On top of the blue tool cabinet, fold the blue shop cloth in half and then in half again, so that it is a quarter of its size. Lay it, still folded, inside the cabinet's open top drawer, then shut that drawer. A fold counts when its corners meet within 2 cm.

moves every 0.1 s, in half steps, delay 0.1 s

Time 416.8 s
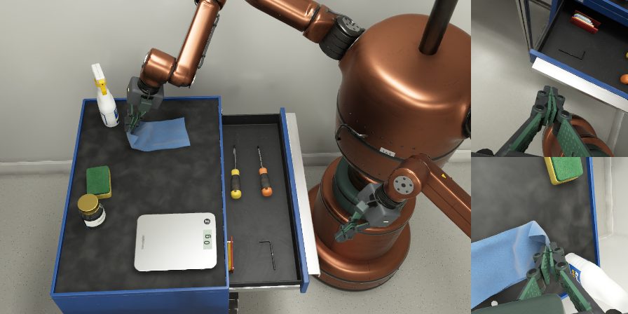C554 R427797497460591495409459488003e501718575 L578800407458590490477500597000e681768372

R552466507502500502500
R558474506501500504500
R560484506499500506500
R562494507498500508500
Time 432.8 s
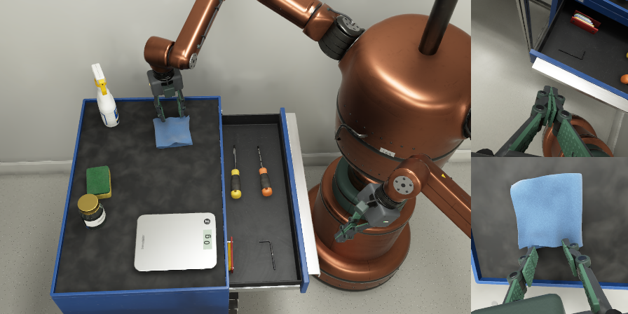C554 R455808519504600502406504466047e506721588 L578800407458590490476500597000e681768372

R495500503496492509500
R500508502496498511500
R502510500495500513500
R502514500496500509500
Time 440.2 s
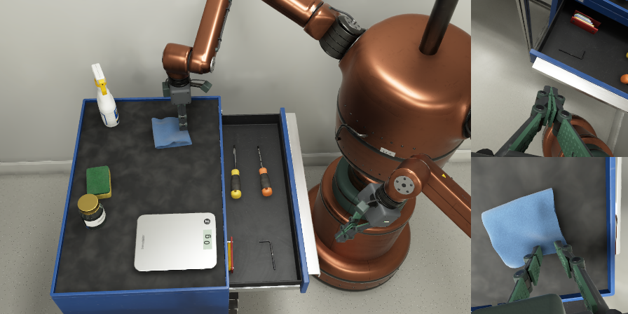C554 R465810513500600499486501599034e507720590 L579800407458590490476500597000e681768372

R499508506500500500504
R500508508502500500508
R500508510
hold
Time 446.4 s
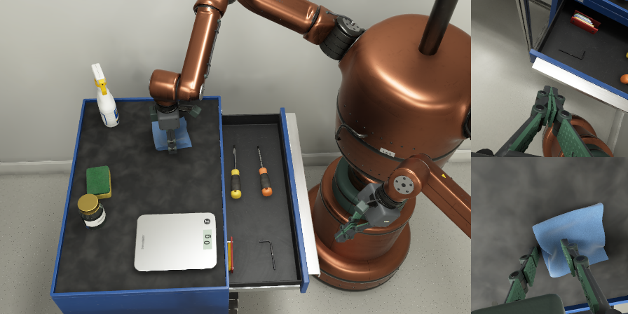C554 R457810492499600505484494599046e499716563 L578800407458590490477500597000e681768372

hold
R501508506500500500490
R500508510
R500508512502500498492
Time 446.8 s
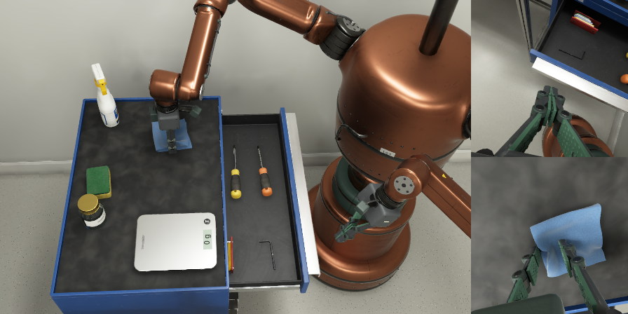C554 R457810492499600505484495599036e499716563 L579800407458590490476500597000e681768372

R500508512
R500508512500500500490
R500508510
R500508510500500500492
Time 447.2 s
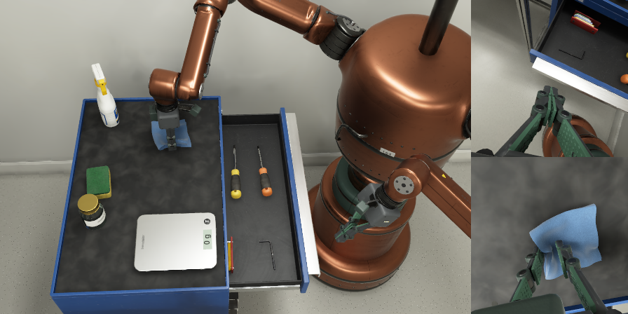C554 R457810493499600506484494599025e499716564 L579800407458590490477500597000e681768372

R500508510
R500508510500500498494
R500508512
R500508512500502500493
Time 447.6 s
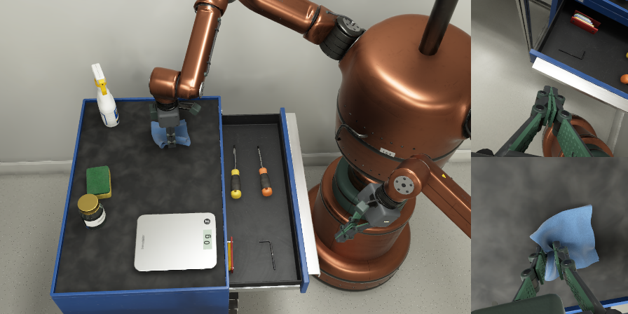C554 R457810494498600506484494599015e499716565 L579800407458590490476500597000e681768372

R500508512500502500493
R500510512500500500494
R500510512500500498495
R500510512
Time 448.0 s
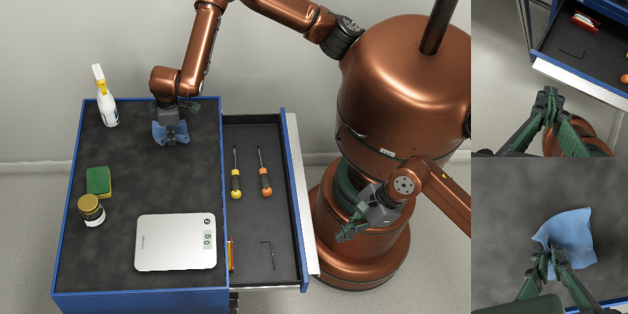C554 R457810496498600505485495599008e499716567 L579800407458590490476500597000e681768372

R500510512
R500508512
R501492515
R501472516
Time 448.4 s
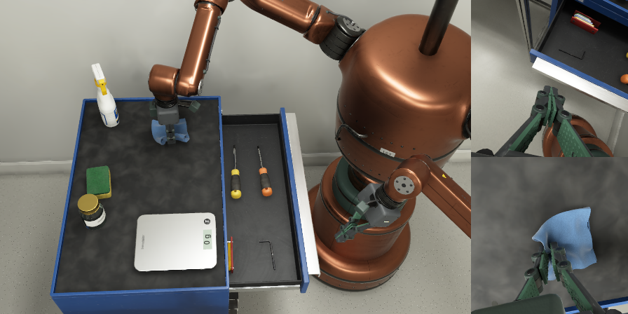C554 R456810497499600505484495599007e499716568 L579800407458590490476500597000e681768372

R499452516
R499438516e514482521
R499434514
R499440514
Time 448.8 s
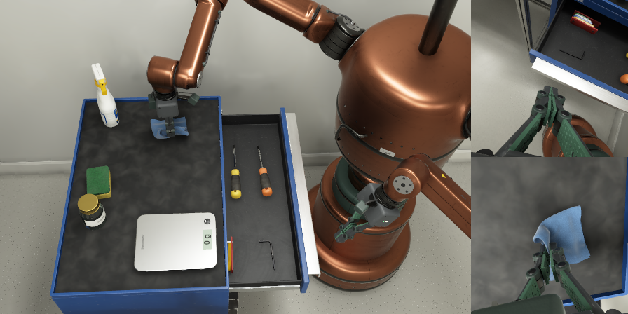C554 R456804499499600505485495599003e501715571 L578800407458590490477500597000e681768372

R500460510
hold
hold
hold
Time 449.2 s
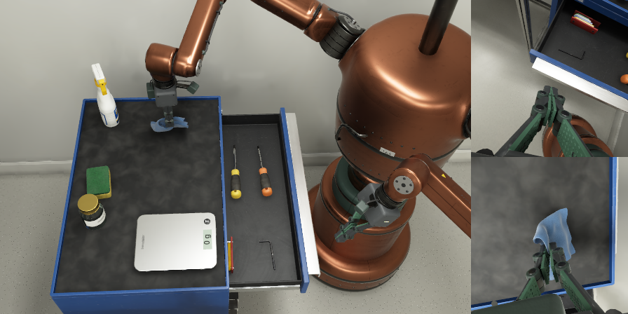C554 R456796501499600505484495599003e502713573 L578800407458590490476500597000e681768372

hold
R502478500
R504456501498500500500
R511430494496502501500
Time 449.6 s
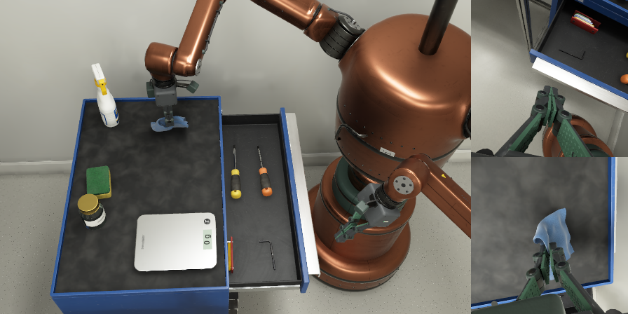C554 R456794501499600505485495599003e502713573 L578800407458590490476500597000e681768372

R520420484494502501500
R539430459494504499500
R557448434494504499500e506472479
R573470413494504499500e501472464
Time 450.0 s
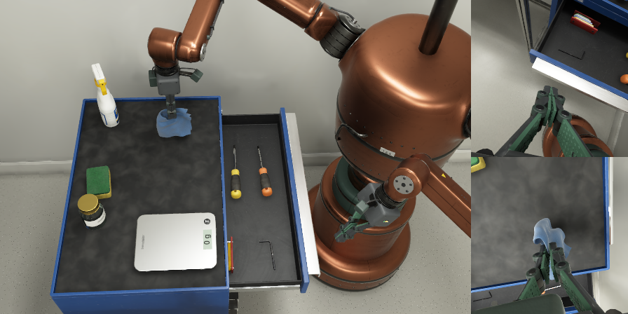C554 R460782497499600501486498599003e504711575 L578800407458590490477500597000e681768372

R582484403494502499500e500470453
R585492397492502498500e498474449
R585496397492502498500e498474442
R585498397492504498500e500474441
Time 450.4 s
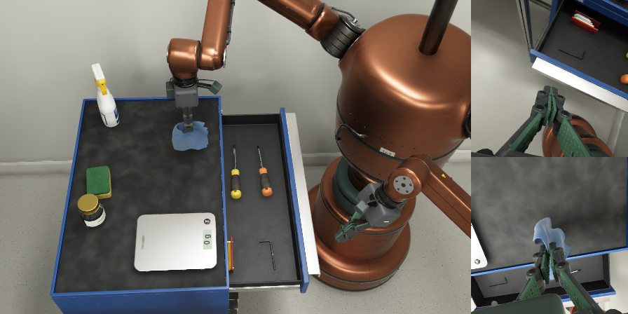C554 R474779481499600498488502599003e504706568 L578800407458590490476500597000e681768372

R585498397492504498500e501474435
R585498395492504498500e502476431
R583498395490502498500e505476427
R583498395490502498500
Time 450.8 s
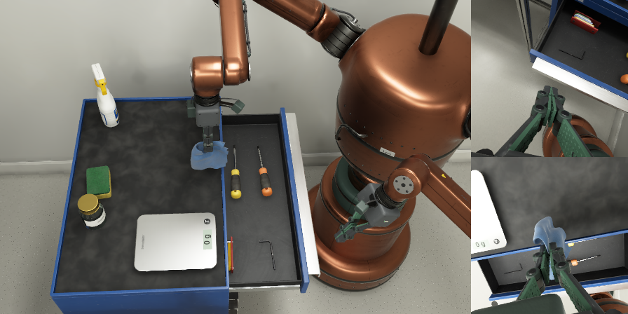C554 R489778463500600494490506599003e504702556 L578800407458590490476500597000e681768372

R581500394490502498500
R581500394492504498500
R579502394492504498500e516482411
R580502392492504498500e521484410
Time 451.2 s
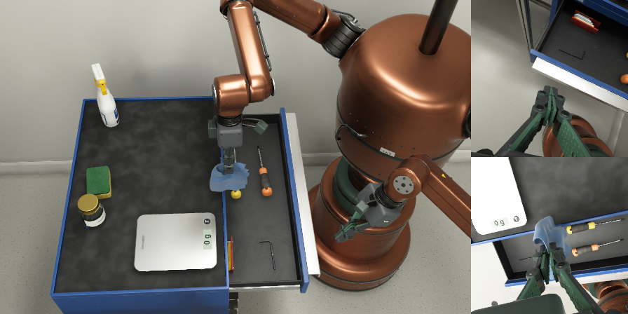C554 R503778445500599490492510599003e506698542 L578800407458590490476500597000e681768372

R577504394492502500500e525486409
R577512397490502500500e524492413
R569522402488502500500
R555542424484502499500
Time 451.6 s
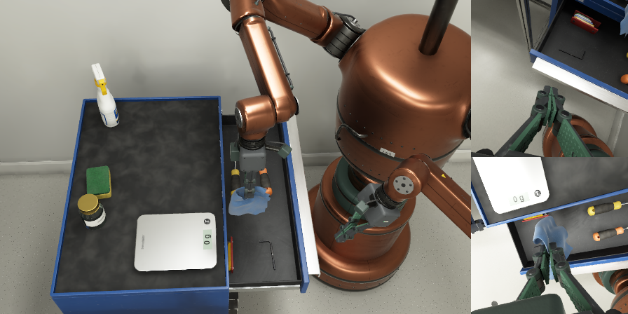C554 R517780427500599486494514599003e510696526 L578800407458590490476500597000e681768372

R538560447478502497500
R520576472474502499500
R508584489472500498500e477524522
R502586498474500499500e474528525
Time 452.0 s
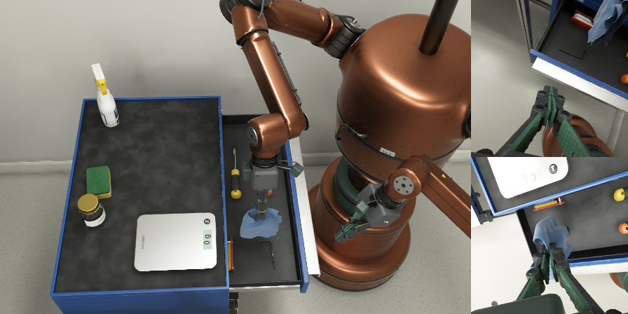C554 R524790417501597474495526596003e510698519 L578800407458590490477500597000e681768372

R502584502474500499500e473534523
R502576502478500497500e474534519
R501560504482498498500
R501536504
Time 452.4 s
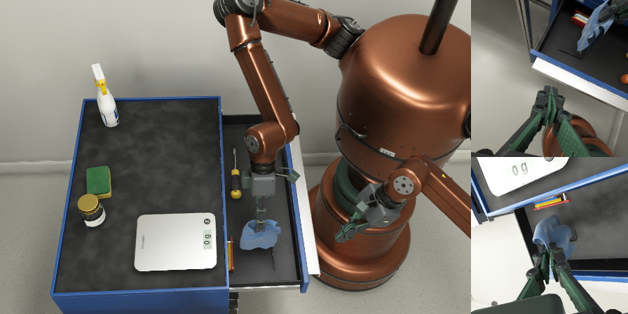C554 R524804417502592461496539592003e506703522 L578800407458590490476500597000e681768372

hold
hold
hold
hold
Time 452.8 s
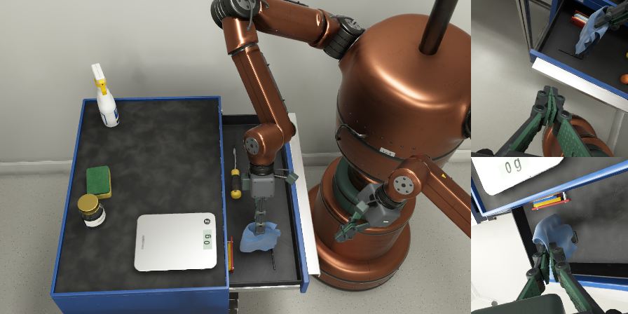C554 R524808417502591458495542591003e505706523 L578800407458590490476500597000e681768372

hold
R500500500
hold
R500502500498500500500
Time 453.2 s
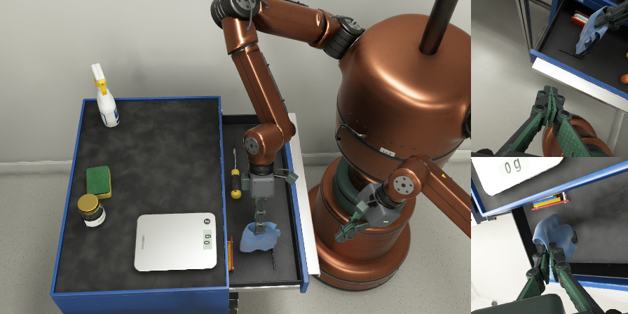C554 R524808417502591458495542591003e504706523 L578800407458590490476500597000e681768372

R499508494486500499500
R498518489472502498500
R500528498464500499500
R501532515466500497500
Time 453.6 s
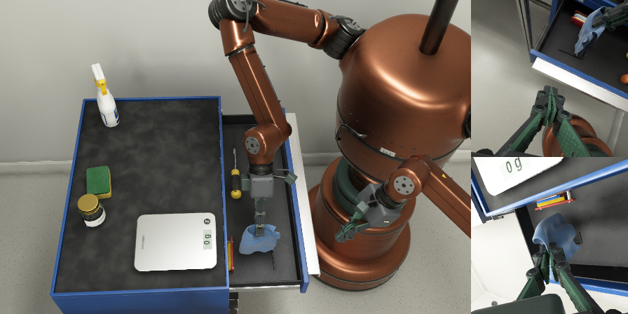C554 R523810416502587450496550586003e502709525 L579800407458590490477500597000e681768372

R503530533472498498500
R502528549478500497500
R500524559486500499500
R497522563
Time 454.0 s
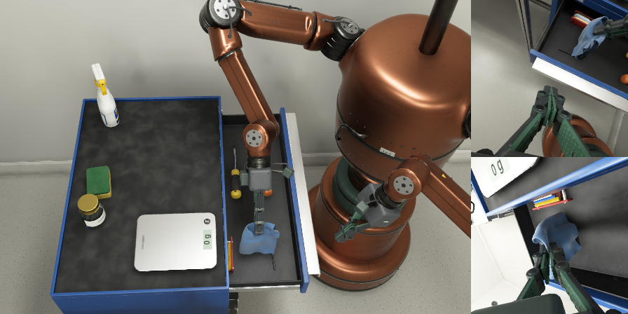C554 R524815422503578437496563578003e494724537 L579800407458590490477500597000e681768372

R498522561e496520560
R498522557
R499524553
R498522547
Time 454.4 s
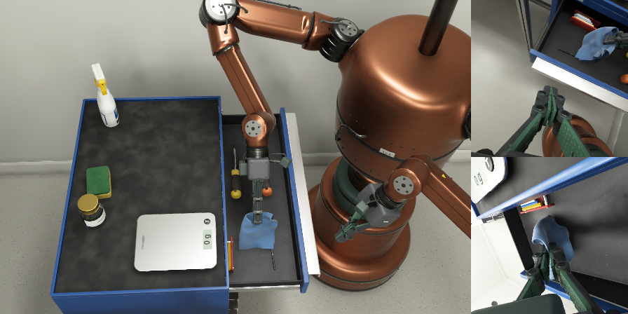C554 R523819432503576436496564576003e493729549 L579800407458590490477500597000e681768372

R499516533
hold
R501502504
hold
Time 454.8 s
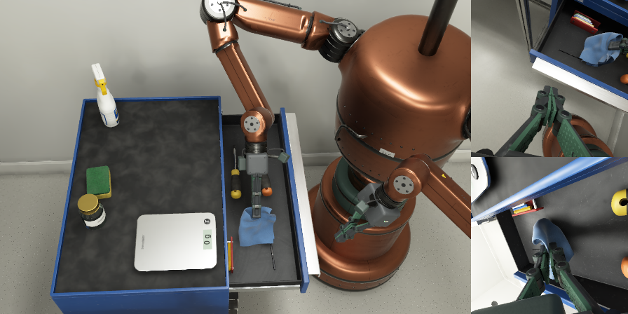C554 R523821437503576436496564576003e492732555 L578800407458590490477500597000e681768372

hold
hold
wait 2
R499506514
R499514526
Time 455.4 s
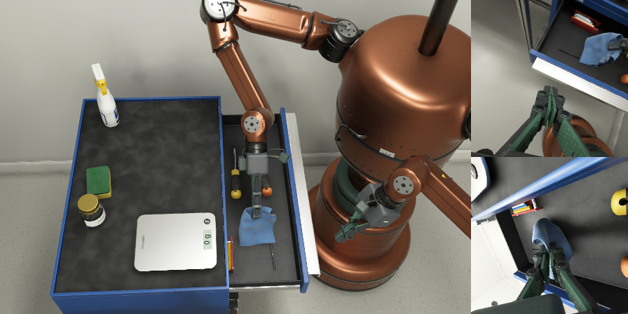C554 R523821437503577436496564577003e492732555 L578800407458590490476500597000e681768372

R498522538
R500524541
R498526538
R501526533
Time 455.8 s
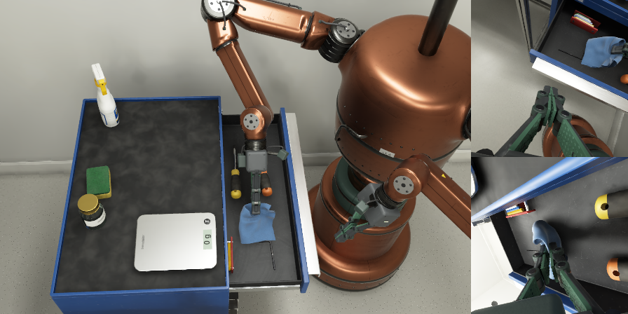C554 R522824443503577436496564576003e492734560 L578800407458590490477500597000e681768372

R500526529
R499528526
R499528522
R498524518
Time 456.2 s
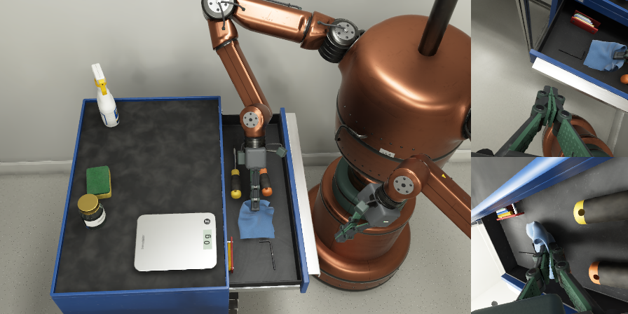C554 R522829448503577436496564576003e493737564 L578800407458590490477500597000e681768372

R500514512
hold
hold
R502500500
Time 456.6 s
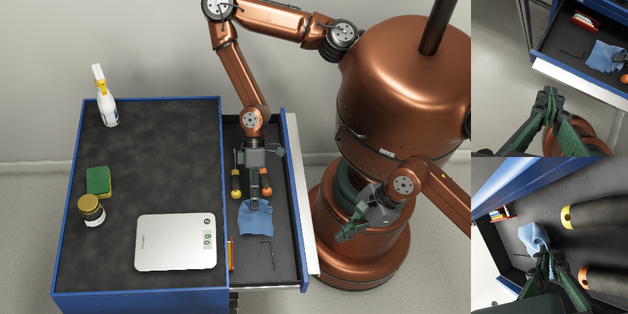C554 R522832450503577436496564576003e493740566 L578800407458590490476500597000e681768372

hold
hold
R501498496500498500509
R502496492500498500518
R500492488
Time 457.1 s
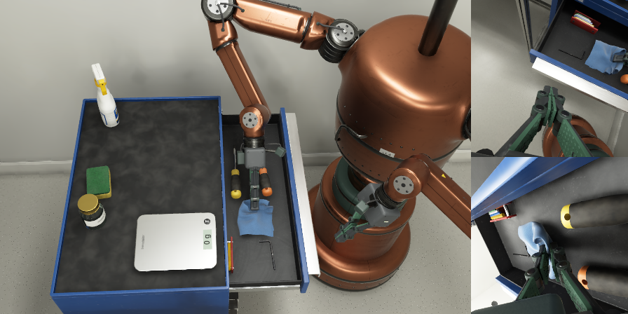C554 R522832450504577436496564576009e493740566 L578800407458590490476500597000e681768372

R500492488500500500518
R500490490e498488489
R502492492
hold
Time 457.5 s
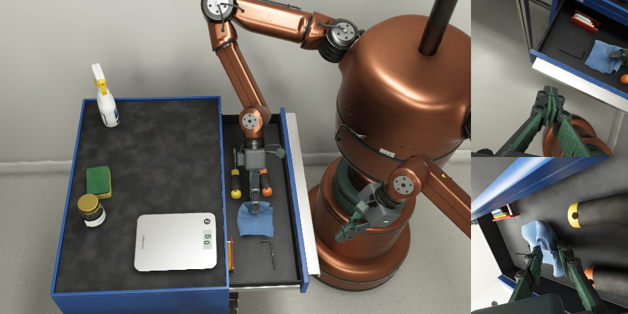C554 R522831448504577436496564576030e492739564 L578800407458590490476500597000e681768372

hold
hold
hold
R500498500
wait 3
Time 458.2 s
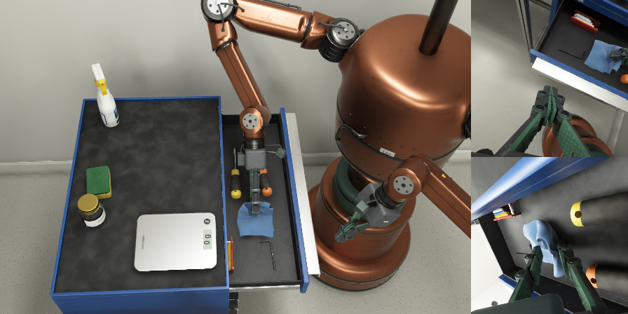C554 R522830448504577436496564576030e492738564 L578800407458590490476500597000e681768372

hold
R501502506510500500500
R499504514520500500500
R500504518528500502500
R500504520532500503500
R502504519535500501500
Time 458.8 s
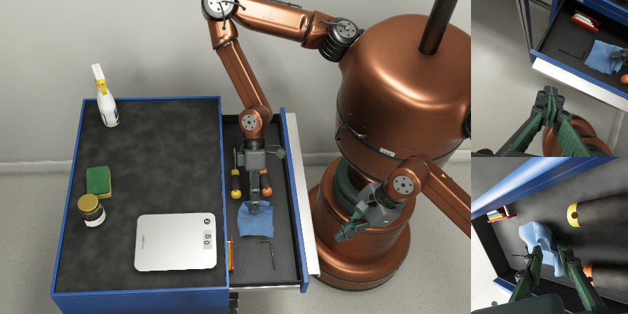C554 R522831449503582443496557582030e493733560 L578800407458590490476500597000e681768372

R500506518536502501500e511438429
R499506516538502502500e512446425
R499506516540500502500e509462426
R501506515542500503500
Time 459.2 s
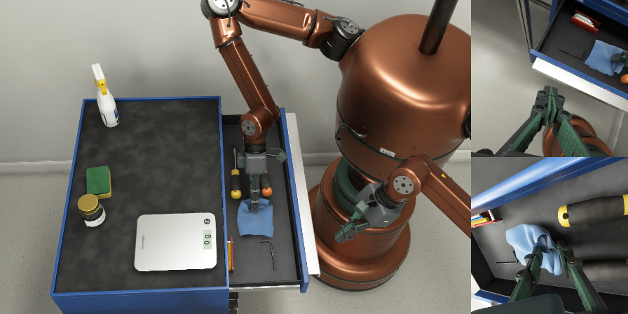C554 R522832452502592460496540592030e494722549 L578800407458590490476500597000e681768372

R501506515542500503500
R501506513540500502500
R502506509538500502500
R501504504535500501500
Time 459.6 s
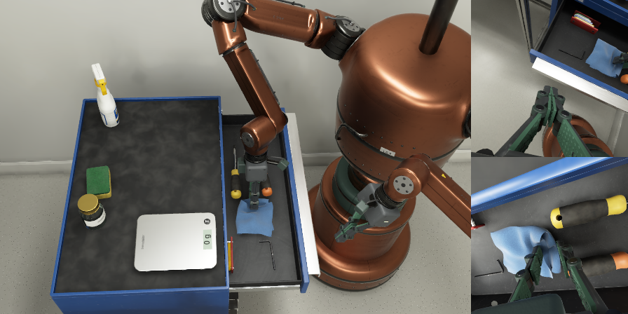C554 R522833455501599483495517598030e497717535 L578800407458590490476500597000e681767372

R502504502531500500500
R502504500520500500500
R502502500512500500500
R500502502506500501500
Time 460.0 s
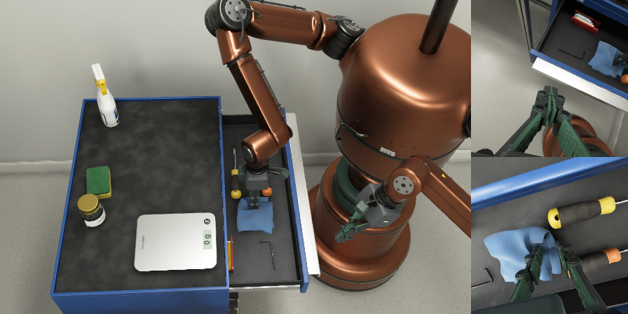C554 R522834455501600501495499600030e500715523 L578800407458590490476500597000e681767372

hold
hold
hold
R499498506488500500500
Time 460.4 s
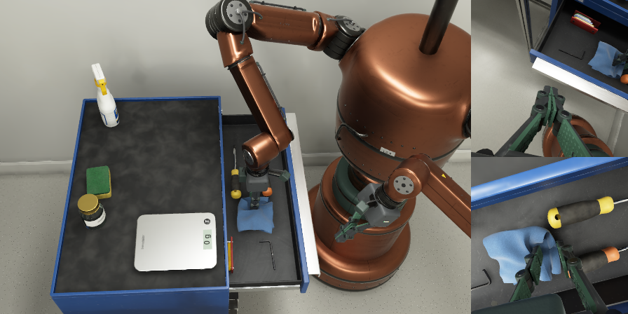C554 R522834455500600504495496600030e501715522 L579800407458590490476500597000e681767372

R498494508476500499503
R500492510465500499500
R501488506460500498508e483510599
R501488504460500498500
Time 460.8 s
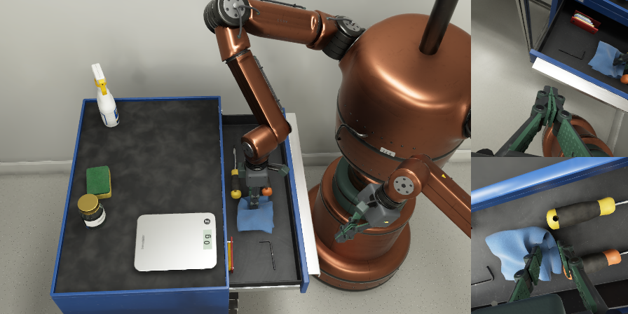C554 R522834456500600493495507600033e498715530 L578800407458590490477500597000e681767372

R502488500460500498509
R502488500460500498500
R502490500462500498506
R502490500467500499500
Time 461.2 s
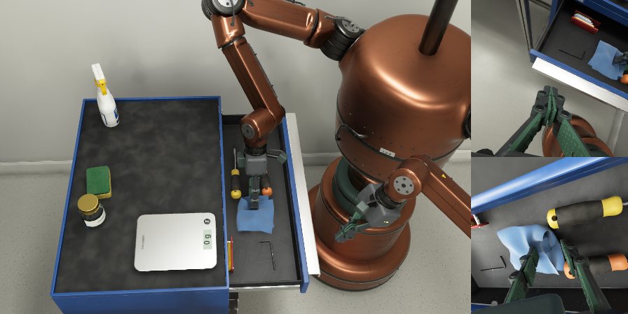C554 R522832457502595470495530595046e495719547 L579800407458590490477500597000e681768372

R502492500474500499500
R502494502482500498500
hold
R500498500
